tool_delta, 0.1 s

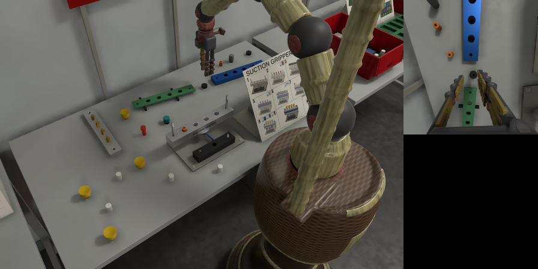R 12 920 1294, 1 100 -1, 52 -1 -85, 37. Base. Camera 1018, -1 72 69, 100 1 0

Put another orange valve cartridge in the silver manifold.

R538462510501501501500 B500500500
